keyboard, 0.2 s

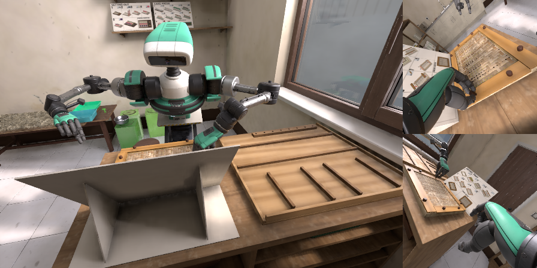R -507 363 632, 36 88 -32, 65 -48 -58, 50, tips 15 2 124, 15 91 125, 6 44 74, -9 40 66, -21 40 59. L -8 418 558, -3 100 0, 98 3 19, 5, tips 14 -36 124, 23 -55 125, 6 -57 125, -10 -43 56, -22 -42 51. Base. Camera 476, -2 49 87, 100 4 0

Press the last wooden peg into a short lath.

R> x1 L> f3 x5
